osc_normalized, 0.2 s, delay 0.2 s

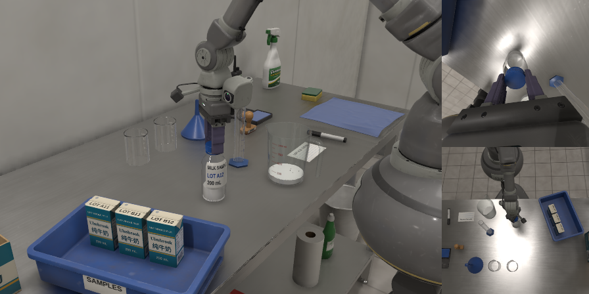R 499 115 149, 0 0 -100, 84 -54 0, 41. Camera -103 870 594, 55 -72 -42, -79 -61 1

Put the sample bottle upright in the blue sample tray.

[-0.003, 0.004, 0.000, 0.000, -0.001, -0.149, 0.35]
